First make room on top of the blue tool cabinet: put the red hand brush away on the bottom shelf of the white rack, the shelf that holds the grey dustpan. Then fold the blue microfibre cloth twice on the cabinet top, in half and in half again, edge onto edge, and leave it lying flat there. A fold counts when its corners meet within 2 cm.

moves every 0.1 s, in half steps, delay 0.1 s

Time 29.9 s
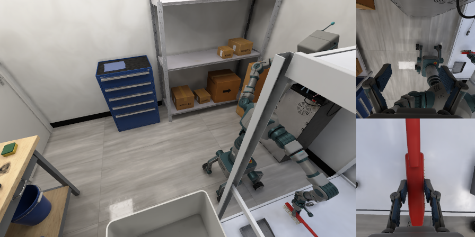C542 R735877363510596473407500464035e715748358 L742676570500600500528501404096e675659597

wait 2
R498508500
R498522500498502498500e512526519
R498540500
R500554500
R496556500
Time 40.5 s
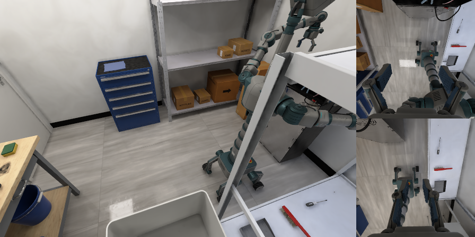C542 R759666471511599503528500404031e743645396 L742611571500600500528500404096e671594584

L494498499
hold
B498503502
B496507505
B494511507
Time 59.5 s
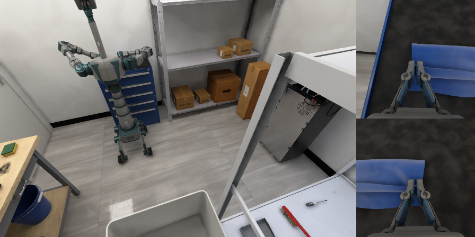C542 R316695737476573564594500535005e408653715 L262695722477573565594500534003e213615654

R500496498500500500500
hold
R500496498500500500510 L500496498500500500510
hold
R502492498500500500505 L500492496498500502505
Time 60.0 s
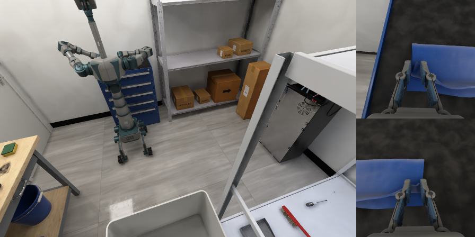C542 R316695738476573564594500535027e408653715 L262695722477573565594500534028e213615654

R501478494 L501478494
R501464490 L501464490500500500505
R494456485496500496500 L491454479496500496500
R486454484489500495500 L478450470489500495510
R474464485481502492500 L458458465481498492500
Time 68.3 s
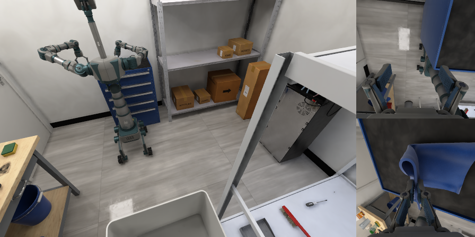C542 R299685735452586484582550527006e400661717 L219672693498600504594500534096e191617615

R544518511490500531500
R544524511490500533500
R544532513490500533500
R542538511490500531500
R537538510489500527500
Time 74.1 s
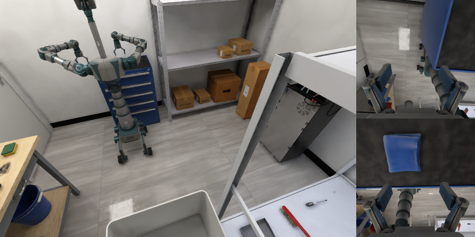C542 R318664731499600505595500532096e395633716 L219672693498600504594500534096e191617616

hold
hold
hold
hold
hold
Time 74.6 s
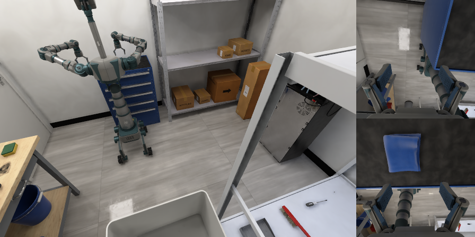C542 R318664731499600505595500532096e395633716 L219672693498600504594500534096e191617616

done
